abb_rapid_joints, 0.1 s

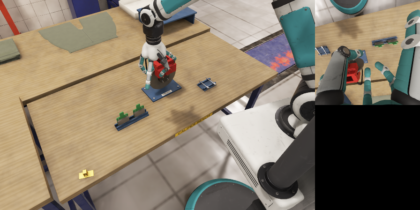R joints -33 31 96 0 53 -7, 531 310 308, 0 0 -100, 77 64 0, 43, tips 0 -31 146, 112 -36 129, 17 24 146, -17 24 146, -112 -36 129. Torso joints 805. Base. Camera -167 521 892, 64 -20 -74, -32 -95 -2
MoveAbsJ [-33.2,31.2,96.0,0.1,53.0,-6.8], vmax, fine, tool0;
g_MoveTo 43.5;
Set_thumb [0.0,-31.2,146.3];
Set_index [112.4,-36.4,129.3];
Set_middle [16.9,23.6,146.1];
Set_ring [-16.9,23.6,146.1];
Set_little [-112.4,-36.5,129.3];
Set_torso [805.0];
Set_base [0.0,0.0,0.0];

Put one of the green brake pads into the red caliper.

MoveAbsJ [-33.2,30.9,96.3,0.1,52.9,-6.9], vmax, fine, tool0;
g_MoveTo 36.8;
Set_thumb [0.0,-29.2,146.3];
Set_index [113.4,-36.4,129.3];
Set_middle [16.9,23.6,147.1];
Set_ring [-16.9,23.6,147.1];
Set_little [-113.4,-36.4,129.3];
